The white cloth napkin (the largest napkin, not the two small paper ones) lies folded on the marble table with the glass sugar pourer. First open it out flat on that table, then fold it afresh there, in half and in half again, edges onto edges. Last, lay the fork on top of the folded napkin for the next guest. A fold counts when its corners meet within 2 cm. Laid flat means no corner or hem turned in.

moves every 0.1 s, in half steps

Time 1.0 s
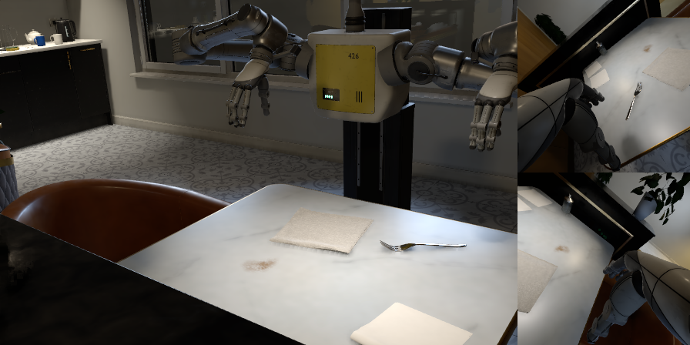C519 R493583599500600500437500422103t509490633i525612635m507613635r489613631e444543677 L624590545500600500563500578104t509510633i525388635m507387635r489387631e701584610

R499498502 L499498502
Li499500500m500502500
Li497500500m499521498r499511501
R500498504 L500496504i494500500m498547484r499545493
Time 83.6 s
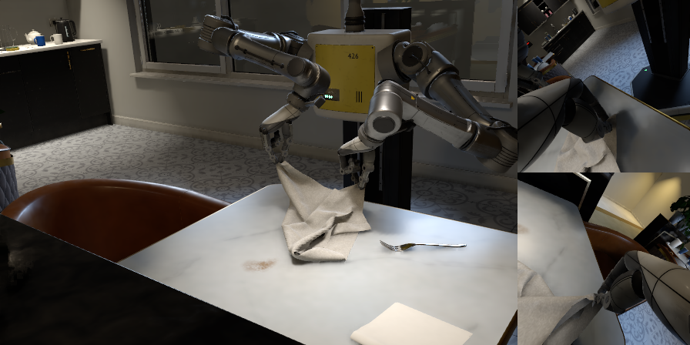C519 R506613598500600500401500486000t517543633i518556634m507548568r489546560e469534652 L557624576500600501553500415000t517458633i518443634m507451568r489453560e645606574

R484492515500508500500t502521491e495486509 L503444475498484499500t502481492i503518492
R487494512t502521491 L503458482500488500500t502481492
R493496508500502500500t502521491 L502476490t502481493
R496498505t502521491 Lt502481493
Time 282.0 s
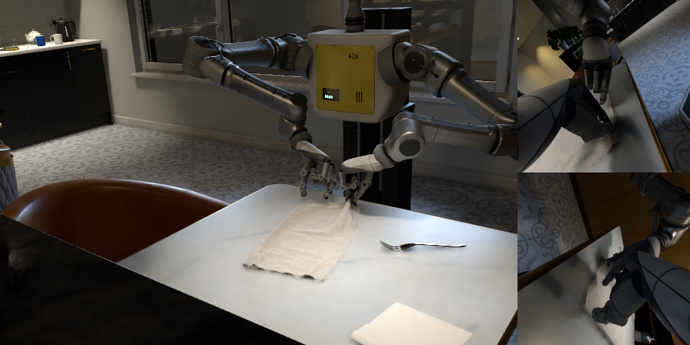C519 R532641600475579443589495454029t513519634i516583635m507547580r489543571e454550662 L553640588479597508589522460000t517461635i519446635m507452568r489454560e670606588

R502500501 L499498502502500501500t503472489
R504502500 L499500502506500502500t503472488
R505504498501502503500 L500504500513500505500t503472488
R508506497 L503508499521498508500t503472488
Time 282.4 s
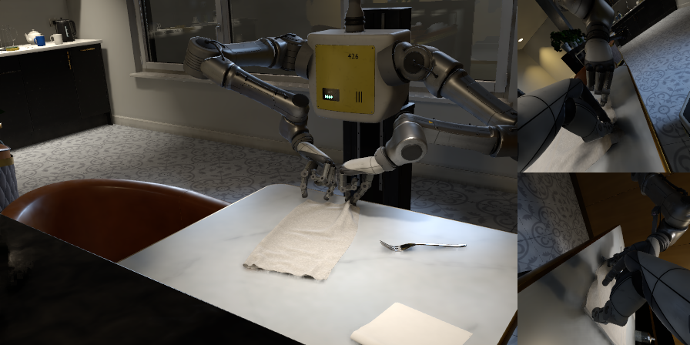C519 R532642599474579444588496453029t513519634i516583635m507547580r489543571e455550660 L553641588477596514589527462000t517461635i519446635m507452568r489454560e671606588

R507508498501502503500 L503508499524498509500t503472489
R502510501 L501510498527498508500t503472489
R499508502 L498508499523500507500t503472489
R499506502 L500506500518500505500t503472488
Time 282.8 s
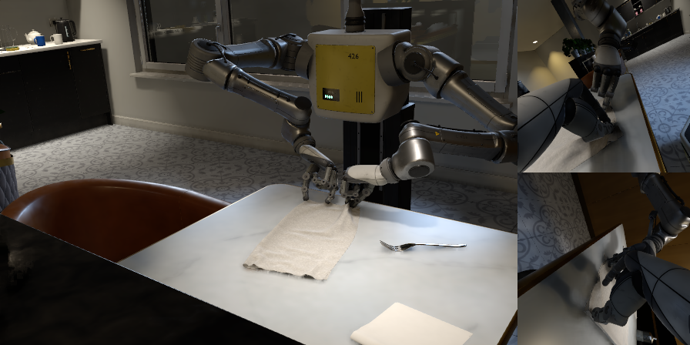C519 R533644599473579445588497453029t513519634i516583635m507547580r489543571e457552659 L553643588471591530587538468000t517461635i518446635m507452568r489454560e671610590

Lt503472488
L501500503504500501500t503472488
Lt503472489
Lt503472489
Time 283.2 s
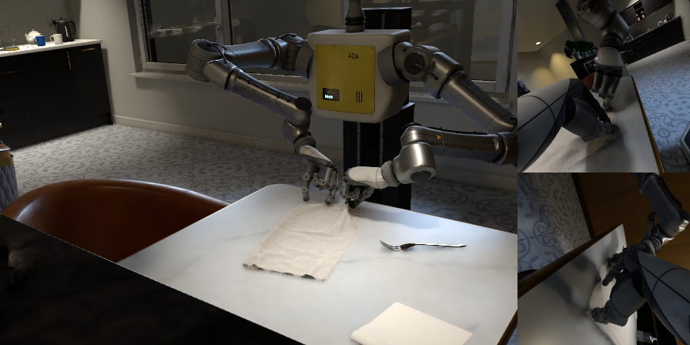C519 R533644599473579445588497453029t513519634i516583635m507547580r489543571e457552659 L553643588470590533587540470000t517461635i518446635m507452568r489454560e671611591

Lt503472488
Lt503472488
Lt503472488
Lt503472489
R501496503 Lt503472489
R501492503 Lt503472488
R506490500 Lt503472488
R513490499 Lt503472488
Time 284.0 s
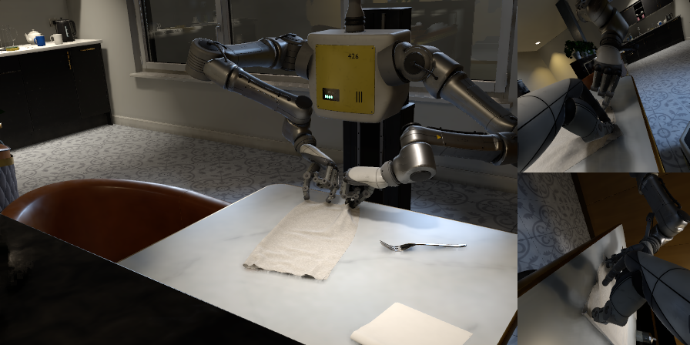C519 R534643599473579445588497453029t513519634i516583635m507547580r489543571e457551659 L553643588470590533587540470000t517461635i518446635m507452568r489454560e671611591

R516496498 Lt503472489
R511504498 Lt503472489
R506508500 Lt503472488
R501508503 Lt503472488
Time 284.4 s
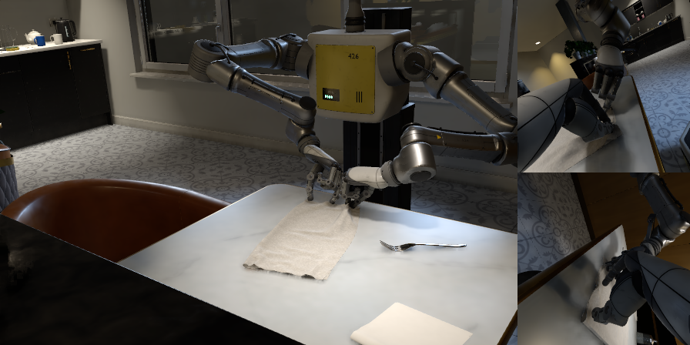C519 R536644598473579445588497453029t513519634i516583635m507547580r489543571e459552657 L553643588470590533587540470000t517461635i518446635m507452568r489454560e671611591

L499498502t503472488
Lt503472489
R501498503 Lt503472489
Lt503472488
Rt500501500i500499500 Lt503472488
R499504502t500504500i500495500 Lt503472488
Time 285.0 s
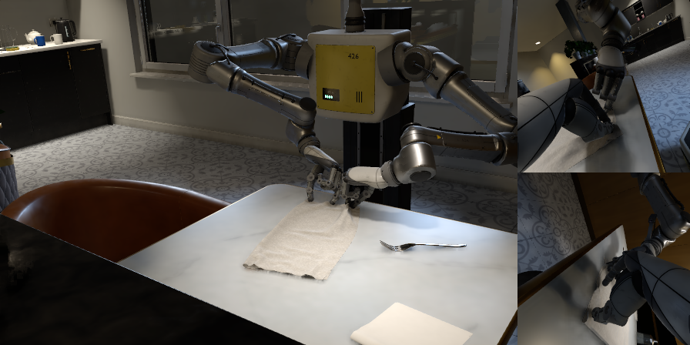C519 R536644598473579445588497453028t513520634i516582635m507547580r489543571e459553657 L553643588470590533587540470000t517461635i518446635m507452568r489454560e671611591

R499512502t501505500 Lt503472489
R502514501i500495500 Lt503472489
R504508501t500504500i500495500 Lt503472488
R504508500i500495500 Lt503472488
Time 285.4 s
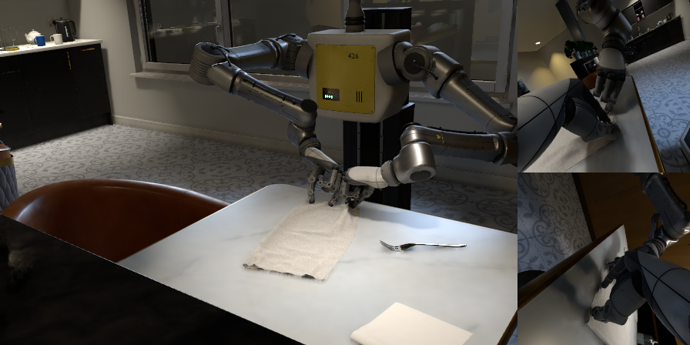C519 R537645598472578444588497453024t514521634i516576636m507547580r489543571e460554656 L553643588470590532587540470000t517461635i518446635m507452568r489454560e671611591

R504508500i500494500 Lt503472488
R507508498t501507500i500494500 Lt503472488
R507508498i501493500 Lt503472489
R507508498i501493500 Lt503472489
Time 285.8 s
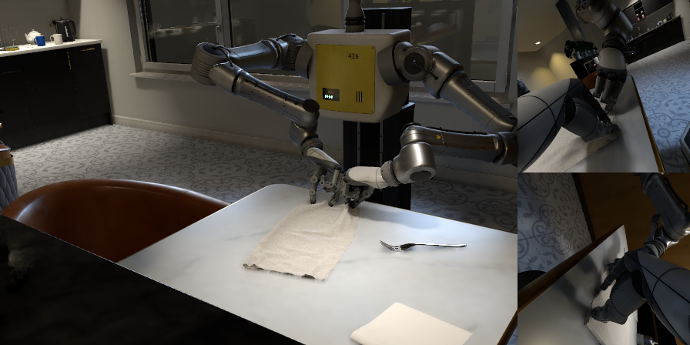C519 R538645597472578444588497453022t513520635i516570636m507547580r489543571e461554655 L553643588470590533587540470000t517461635i518446635m507452568r489454560e671611591

R507508498t502509499i501493499 Lt503472488
Rt502509499i501493499 Lt503472488
R504508500i501493500 Lt503472488
R506508500 Lt503472489
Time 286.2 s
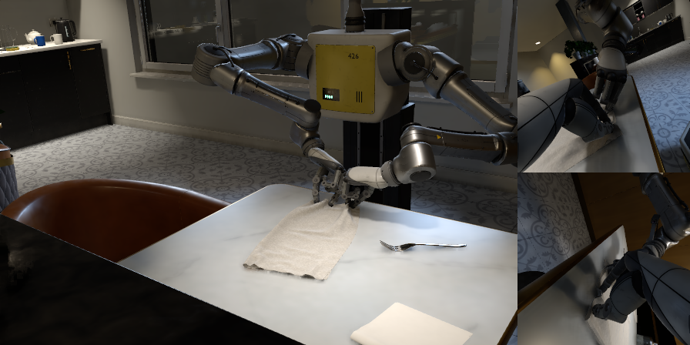C519 R539645596473578444588497453013t515526634i517564636m507547580r489543571e462555654 L553643588470590533587540470000t517461635i518446635m507452568r489454560e671611591

Rt501507500i501493500 Lt503472489
R503506503t501505500i501493500 Lt503472488
R501506503t501505500i501493499 Lt503472488
R501506503t501507500i501491498 Lt503472488
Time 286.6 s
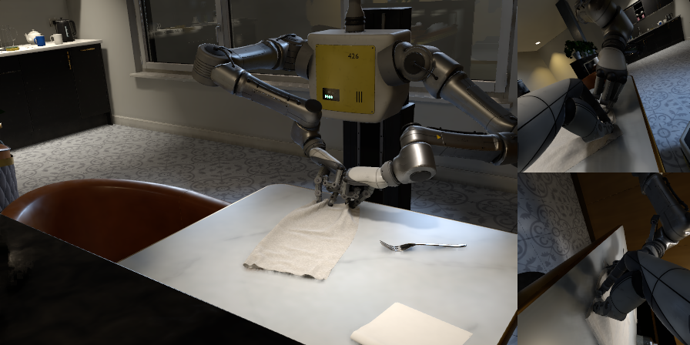C519 R540645596473578444588497453008t515528635i517559637m507547580r489543571e462555654 L553643588470590533587540470000t517461635i518446635m507452568r489454560e671611591

R501504503t501508500 Lt503472489
Rt502510499i501494498 Lt503472489
Rt502511499 Lt503472488
Rt502512499 Lt503472488
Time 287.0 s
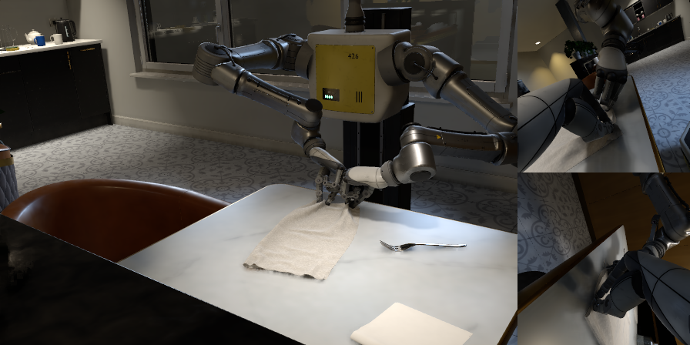C519 R540645596472578445588498453002t515530636i519552634m507547580r489543571e462554654 L553643588470590533587540470000t517461635i518446635m507452568r489454560e671611591

Rt502513498 Lt503472488
Rt502514498 Lt503472489
Rt503514498 Lt503472489
Lt503472488
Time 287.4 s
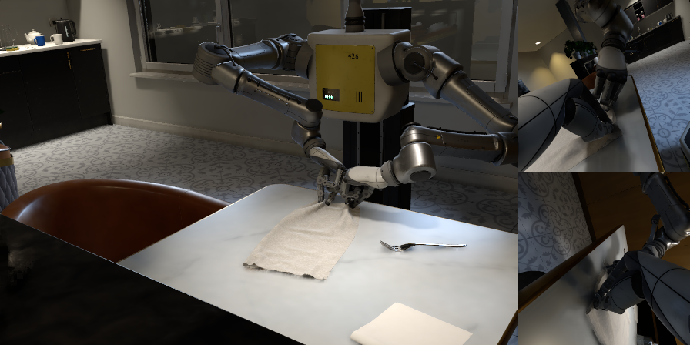C519 R540645596472578445588498453000t516535637i519552634m507547580r489543571e463554653 L553643588470590533587540470000t517461635i518446635m507452568r489454560e671611591

Rt502514498 Lt504468486i506530484
R501504503t502515498i499504501 Lt504467485i506531483
Rt502513498i500502501 Lt504467485
R502502501t503522493i502488496m500500498r500500498 Lt504467485
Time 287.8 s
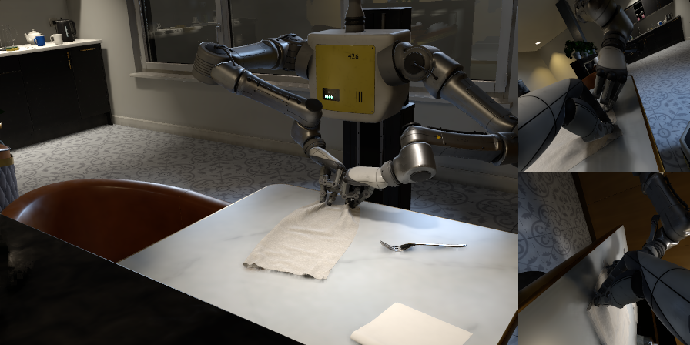C519 R540645596472578445588498453000t516539637i518556636m507547580r489543571e462554654 L553643588470590533587540470000t517461635i518446635m507452568r489454560e671611591

Rt504532487i505475489m500500496r500500497 Lt504467485
Rt505540482i506467483r500500497 Lt504467485
R499500502t505540482m500500497r500500497 Lt504467485
Rt505541482m500500497r500500497 Lt504467485
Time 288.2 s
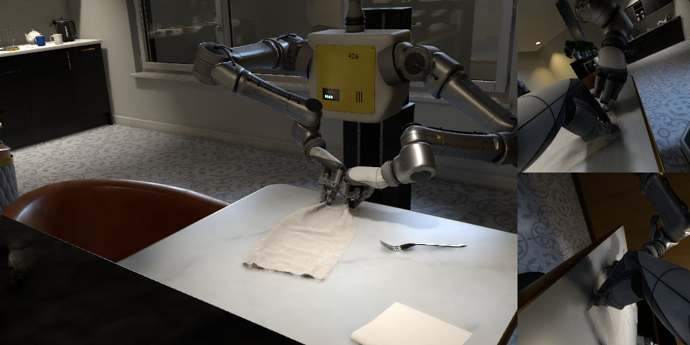C519 R540645596473579445588497453000t516539637i518554635m507547575r489543567e462554654 L553643588470590533587540470000t517461635i518446635m507452568r489454560e671611591

R499498502t505541482i506468483m500500497r500500497 Lt504467485
R499496502t505541482m500500497r500500497 L499496502t504467485
R499492502t505541482m500500497r500501497 L499492502t504467485
R499490502t504534487i504476488m500500497r500501497 L499488502t504467485
